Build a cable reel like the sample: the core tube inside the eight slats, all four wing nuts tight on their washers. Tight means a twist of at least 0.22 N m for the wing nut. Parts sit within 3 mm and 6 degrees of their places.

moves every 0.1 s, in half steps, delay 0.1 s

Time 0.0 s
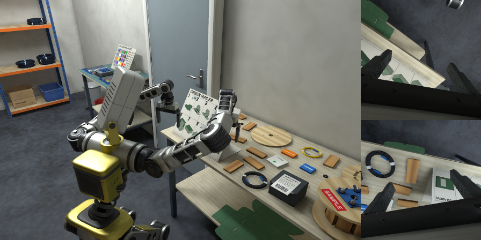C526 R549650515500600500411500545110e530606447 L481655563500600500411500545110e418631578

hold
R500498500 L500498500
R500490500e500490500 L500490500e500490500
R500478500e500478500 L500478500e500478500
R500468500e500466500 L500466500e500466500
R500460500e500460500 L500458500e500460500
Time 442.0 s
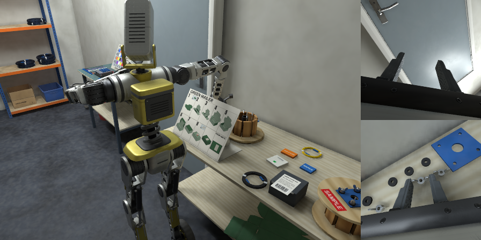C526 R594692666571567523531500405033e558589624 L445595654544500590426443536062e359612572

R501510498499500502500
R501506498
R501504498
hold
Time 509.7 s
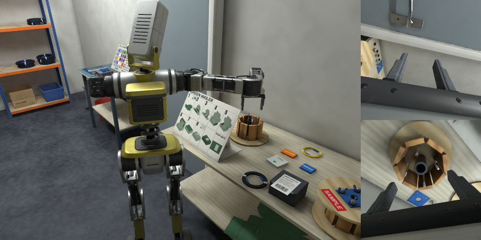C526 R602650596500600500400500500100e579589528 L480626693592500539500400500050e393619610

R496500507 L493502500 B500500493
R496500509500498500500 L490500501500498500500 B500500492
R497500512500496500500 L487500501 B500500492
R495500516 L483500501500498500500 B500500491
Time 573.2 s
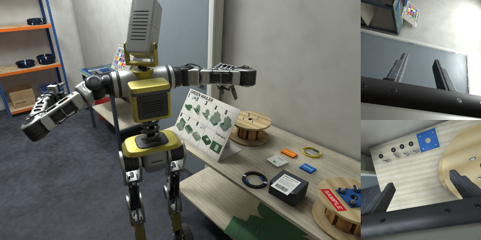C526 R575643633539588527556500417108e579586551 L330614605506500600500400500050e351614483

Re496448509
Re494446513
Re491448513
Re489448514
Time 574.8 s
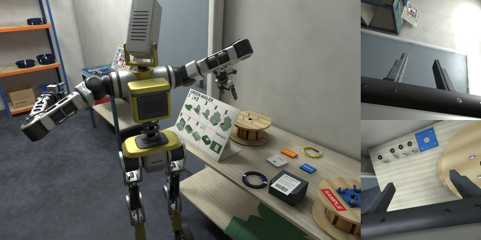C526 R576643633539589525552501415108e573555561 L330614605506500600500400500050e351614483

R512506508500528507500
R512506510501534510500
R515504510501536510500
R513504509501534510500
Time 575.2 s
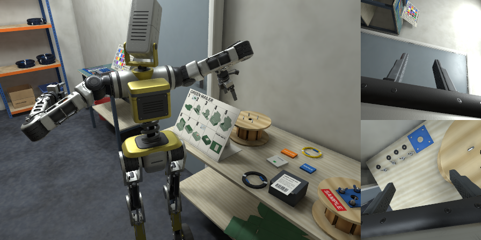C526 R578644635538591517532504405108e574558565 L330614605506500600500400500050e351614483

R512504510501534510500
R512506510501534510497
R512506510501534510507
R513504509501536510500
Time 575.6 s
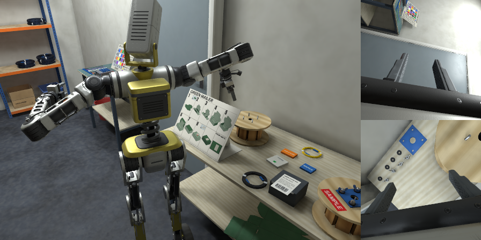C526 R581645637534594508507506400105e576561569 L330614605506500600500400500050e351614483

R513504509501536510500
R512506510501534510500
R512506510501534510500
R512506510501534510497
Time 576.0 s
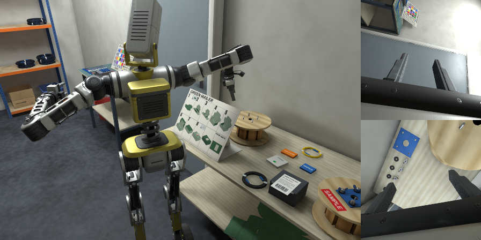C526 R584646639528596500480506402105e577564573 L330614605506500600500400500050e351614483

R512506510501534510507
R511506512501534510500
R511504512501536510500
R511504512501536510500
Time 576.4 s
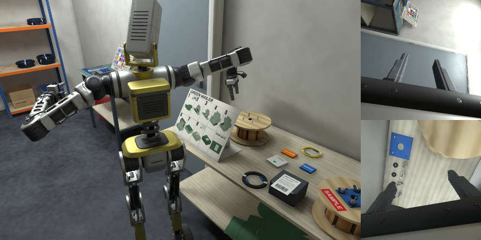C526 R586648641519598494455504411102e577567577 L330614605506500600500400500050e351614483

R512504510502534508500
R512506510502534508503
R515506510503536507500
R516508508504536505495
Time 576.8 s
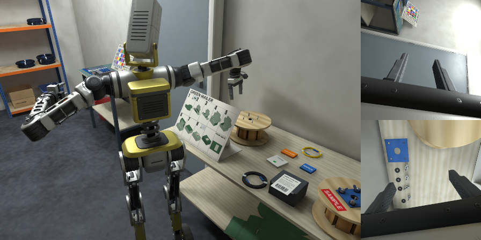C526 R589649644511599491433501426105e578570580 L330614605506500600500400500050e351614483

R519510507506534502500
R519512507506534502500
R520512510508536503500
R520512510508536503500
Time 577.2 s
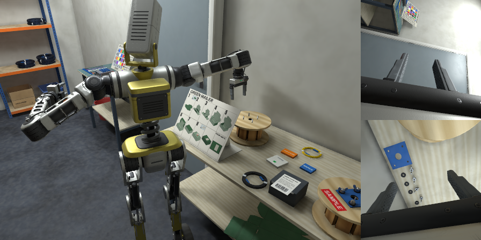C526 R593651645507600493416502446100e578572582 L330614605506500600500400500050e351614483

R520510510507536500500
R518510509507536500500
R519510507506536502500
R519510507506534502500
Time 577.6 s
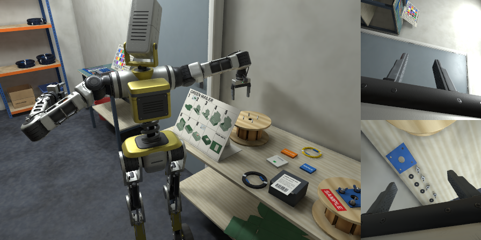C526 R597653648504600497404503471100e578573583 L330614605506500600500400500050e351614483

R519510507509534501500
R521510509509536501500
R521508509506536502500
R520510510506536502500
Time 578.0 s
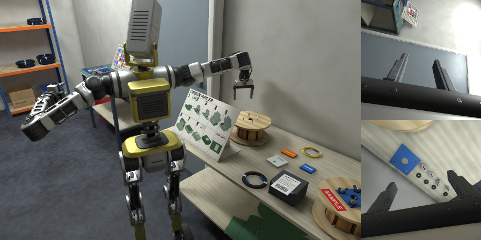C526 R601655649503600502400503498100e578575584 L330614605506500600500400500050e351614483

R520510510506536502500
R518510509506534502500
R519512507507534500500
R522514507507536500500
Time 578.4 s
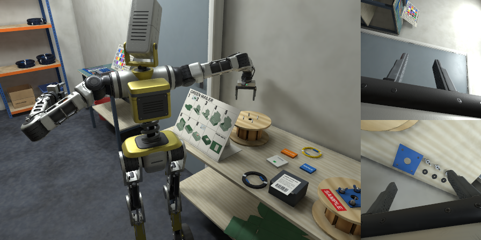C526 R605657651503600506403501524100e578577586 L330614605506500600500400500050e351614483

R521518504507536500500
R521522501506536499500
R520528499504536498500
R520530499504536498500
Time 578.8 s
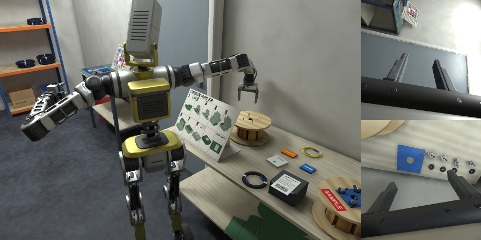C526 R610662652505599509413500549100e578578587 L330614605506500600500400500050e351614483

R520530499504536498500
R519530496501534498500
R518534495501530498500
R515542495502526497500
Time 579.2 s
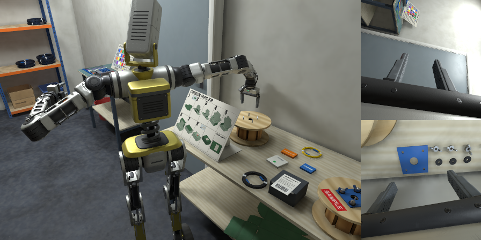C526 R614668651509599509428500570100e577581590 L330614605506500600500400500050e351614483

R513554494502520497500
R510564495501512498500
R510562495
R508556495
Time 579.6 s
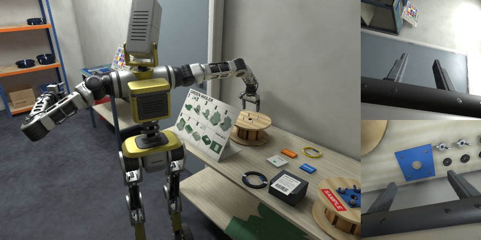C526 R617680650511599509438500578100e576586594 L330614605506500600500400500050e351614483

R506542494500500500500
R502526497
R501512498
hold
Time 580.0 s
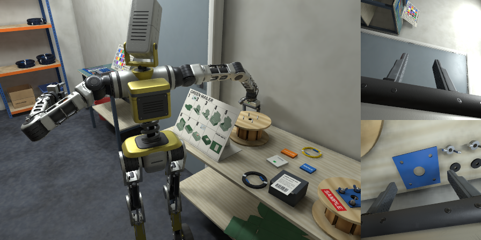C526 R618688649511599509438500579100e575592598 L330614605506500600500400500050e351614483

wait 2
R501502498
R501508498500500500503
R499516497
R499522497500500500495
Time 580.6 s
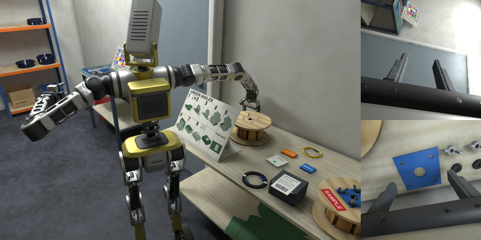C526 R618689649511599509438500579104e575593598 L330614605506500600500400500050e351614483

R501522498
R501522498
R501516498
R500512500
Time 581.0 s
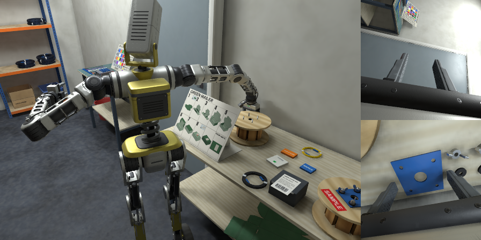C526 R618694649511599509438500579099e574596600 L330614605506500600500400500050e351614483

hold
R500502500
hold
hold
R500502500500500500494
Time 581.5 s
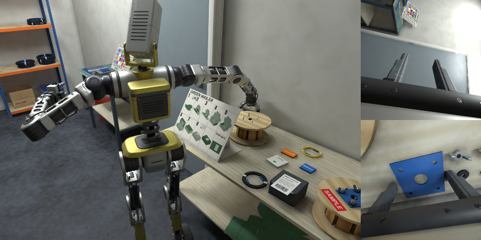C526 R618695649511599509438500579099e573598601 L330614605506500600500400500050e351614483

R500504500
hold
hold
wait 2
R500500500500500500460
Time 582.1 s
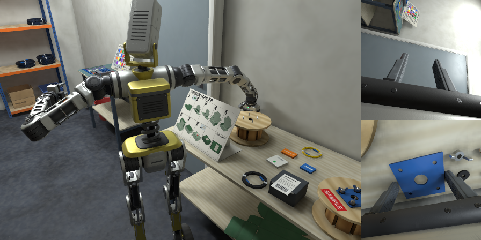C526 R618696649511599509438500579093e573598601 L330614605506500600500400500050e351614483

R500500500500500500460
R500500500500500500490
R500500500500500500490
R500500500500500500490
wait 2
R500498500
R500494500
R501486498
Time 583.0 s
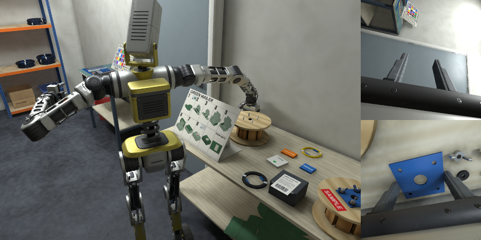C526 R618696649511599509438500579088e573598601 L330614605506500600500400500050e351614483

R501478498
R501464498
R500454500
R500442500
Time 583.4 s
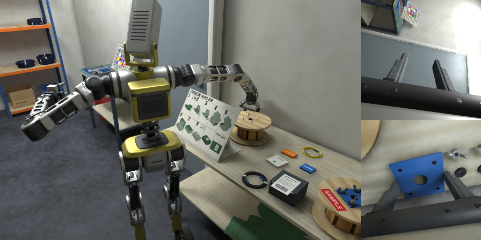C526 R618692648511599509438500578088e574594599 L330614605506500600500400500050e351614483

R500436500
R500432500
R500432500
R498430499e509468468
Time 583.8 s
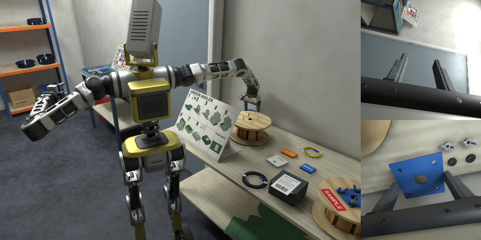C526 R618678648511599509438500579088e577585594 L330614605506500600500400500050e351614483

R496430495
R493436488
R489442481
R481450471
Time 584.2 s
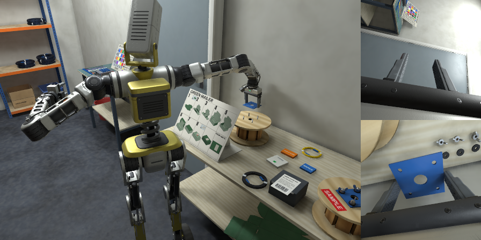C526 R617664647511599509438500579088e578578586 L330614605506500600500400500050e351614483

R477458461499498502500
R477470452499496502500
R476482444502496501500
R475494439502494501500
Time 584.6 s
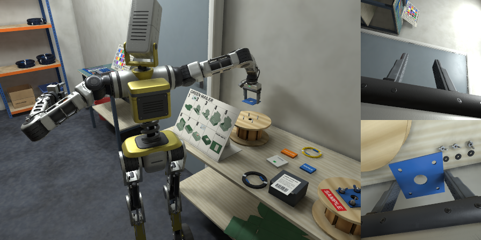C526 R613655639511599509437500578088e578568577 L330614605506500600500400500050e351614483

R475500436499492502500
R476502437499492502500
R478502438500494500500
R478502438500494500500
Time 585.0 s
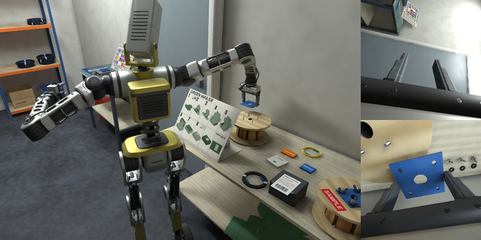C526 R608655626510599510433499574088e576561566 L330614605506500600500400500050e351614483

R475502439500494500500
R475502446500494500500
R479504455
R482504465
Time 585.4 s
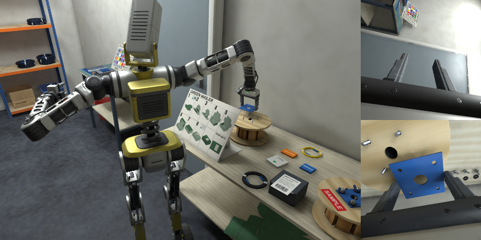C526 R602656613510599511430499571088e572556557 L330614605506500600500400500050e351614483

R486506474
R490504482
R495502490
R499500494
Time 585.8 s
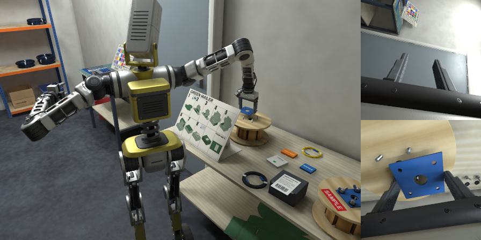C526 R599657607510599511430499571088e571554554 L330614605506500600500400500050e351614483

hold
hold
hold
R499498497500498500500
R501498491
